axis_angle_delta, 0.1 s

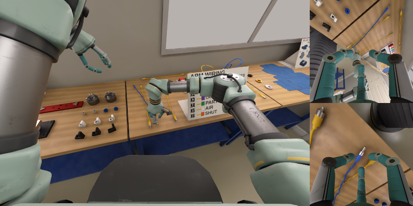R 490 -2 42, 0 -1 -100, -40 92 -1, 40, tips 0 -28 147, 25 14 146, -24 14 146. L 571 241 348, 14 -39 -91, 98 15 8, 44, tips 0 30 146, 26 -15 147, -27 -15 147. Base. Head 0 46. Camera 108 1 577, 69 0 -72, 0 -100 0

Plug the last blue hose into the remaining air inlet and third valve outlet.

right position: -0.1 -0.1 -2.5; rotation: 0.49 -0.86 -0.16 0.1; gripper: 3.1; thumb: 0.0 0.5 0.0; index: -0.3 -0.2 0.0; middle: 0.4 -0.3 0.0
left position: 0.0 0.0 0.0; gripper: 4.5; thumb: 0.0 0.0 0.0; index: 0.0 0.0 0.0; middle: 0.0 0.0 0.0
base: 0.0 0.0 0.0
